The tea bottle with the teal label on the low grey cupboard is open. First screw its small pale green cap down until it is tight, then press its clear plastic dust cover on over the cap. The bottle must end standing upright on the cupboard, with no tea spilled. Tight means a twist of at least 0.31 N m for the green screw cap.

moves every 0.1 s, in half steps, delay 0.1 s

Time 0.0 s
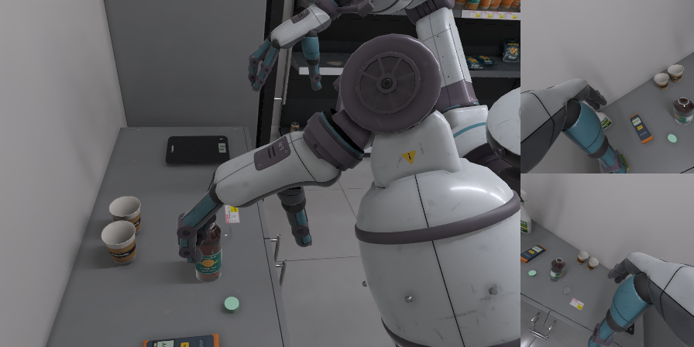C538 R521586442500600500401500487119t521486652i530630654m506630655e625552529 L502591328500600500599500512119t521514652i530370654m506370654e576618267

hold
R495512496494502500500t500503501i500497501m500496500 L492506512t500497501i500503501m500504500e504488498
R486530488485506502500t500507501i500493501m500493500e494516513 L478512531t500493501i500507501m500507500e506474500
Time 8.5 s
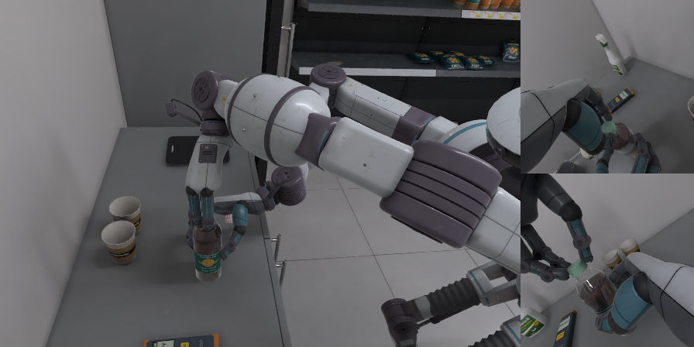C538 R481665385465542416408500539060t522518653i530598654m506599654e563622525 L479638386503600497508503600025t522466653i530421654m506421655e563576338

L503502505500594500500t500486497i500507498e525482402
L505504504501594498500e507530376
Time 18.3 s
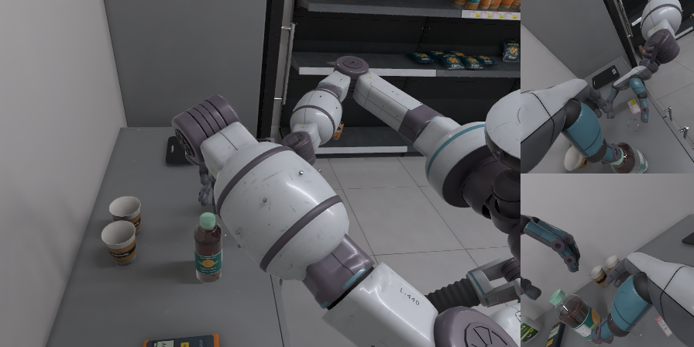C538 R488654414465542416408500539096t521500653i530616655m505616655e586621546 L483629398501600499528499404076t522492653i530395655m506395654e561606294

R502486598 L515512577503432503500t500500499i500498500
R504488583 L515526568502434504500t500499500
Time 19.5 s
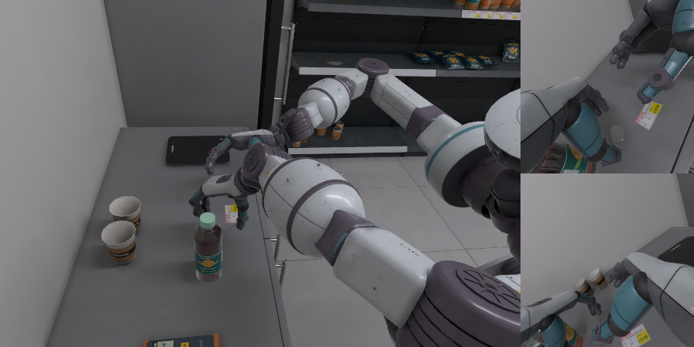C538 R489651438465542416408500538095t521500653i530616655m505616655e609626559 L486669414500600500592500462080t521492653i530392655m506392654e563594301

hold
hold
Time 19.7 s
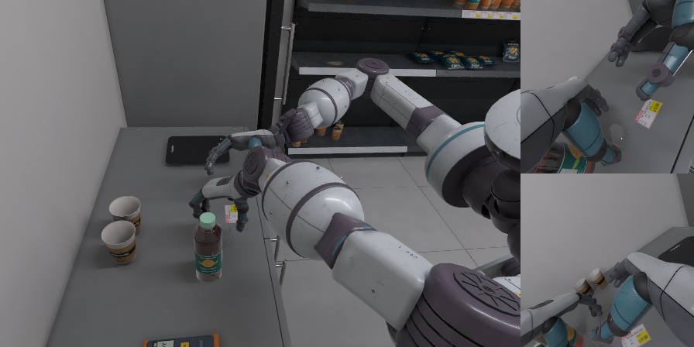C538 R489651438465542416408500538095t521500653i530616655m505616655e609626559 L486670414500600500592500462080t521492653i530392655m506392654e562595301

L500518503t500499500i500501500m500502500
L499536504t500495500i500504500m500505500
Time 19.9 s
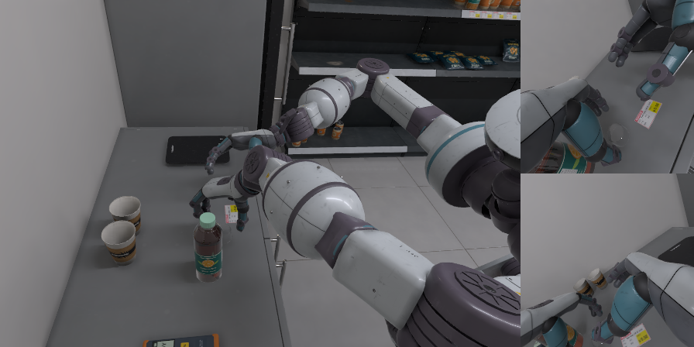C538 R489651438465542416408500538095t521500653i530616655m505616655e609626559 L486670414500600500592500462080t521492653i530392655m506392654e562595301

L499546504
L497542503t500495500i500504500m500505500e492516506
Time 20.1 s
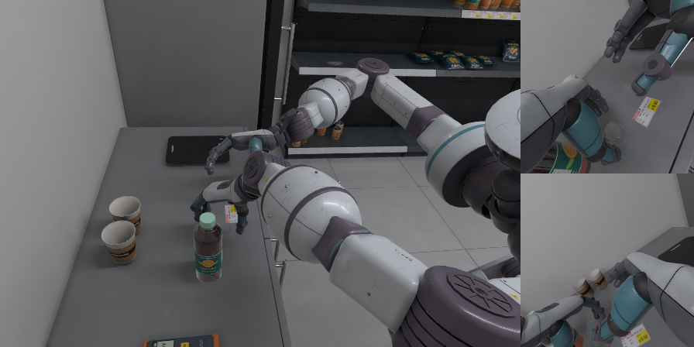C538 R489651438465542416408500538095t521500653i530616655m505616655e609626559 L486674414500600500592500462075t521490653i530394655m506395654e561597302

L499536502t500496500i500505500m500505500e493514505
L502528501t500496500m500505500e496510502
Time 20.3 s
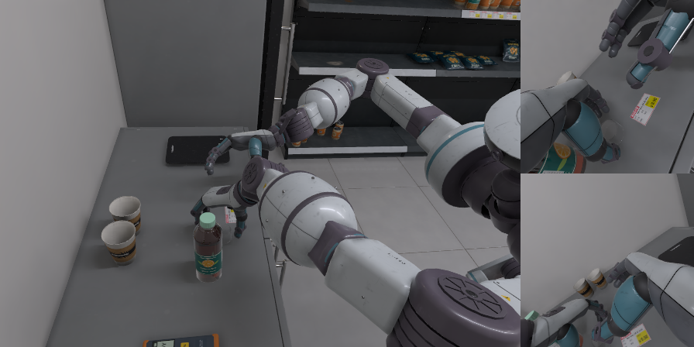C538 R489651438465542416408500538095t521500653i530616655m505616655e609626559 L486679415500600500592500462070t521487653i530396655m506398654e561599302

L502516501t500496500i500505500m500505500
Lt500496500i500505500m500505500
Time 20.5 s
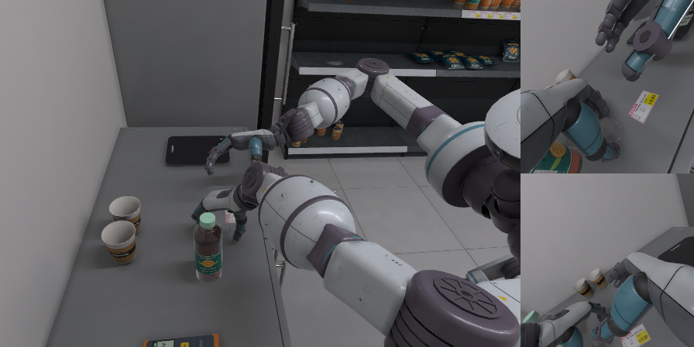C538 R489651438465542416408500538095t521500653i530616655m505616655e609626559 L486681415500600500592500462064t522485653i530400655m506401654e560600302

Lt500496500i500505500m500505500
Lt500496500i500505500m500505500
